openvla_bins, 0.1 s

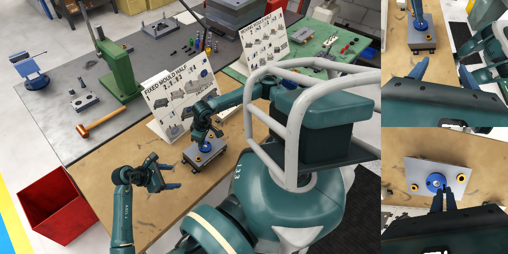R 48 71 1018, 3 63 78, -42 71 -56, 9. L -66 190 892, 73 15 67, 40 70 -59, 73. Base. Camera 948, -3 -63 -77

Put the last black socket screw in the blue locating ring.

129 128 130 128 128 128 12 128 128 128 128 128 128 170 128 128 128
